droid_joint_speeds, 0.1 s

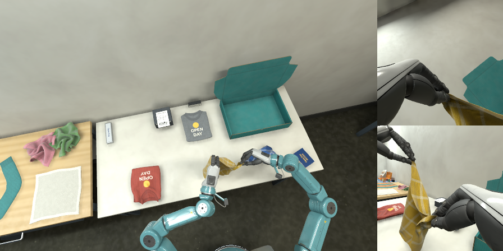R joints 114 46 -62 86 116 -51 17, 656 -113 238, -6 74 -67, 83 41 38, 0, tips 14 39 125, 22 50 126, 3 48 126. L joints 133 33 -72 107 30 -61 70, 666 37 370, 81 -31 -50, -47 18 -87, 0, tips 15 -39 126, 21 -49 125, 4 -48 126. Torso joints 71. Base. Camera 399 162 1344, 43 -3 -90, -18 -98 -5

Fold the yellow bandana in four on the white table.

[0.24, 0.05, -0.13, 0.19, -0.46, 0.09, 0.16, 1.00, 0.000, 0.000, 0.000, 0.000, 0.000, 0.000, 0.000, 0.000, 0.000, -0.07, 0.15, 0.01, 0.07, 0.05, 0.11, -0.06, 1.00, 0.000, 0.000, 0.000, 0.000, 0.000, 0.000, 0.000, 0.000, 0.000, -0.003, 0.000, 0.000, 0.00]
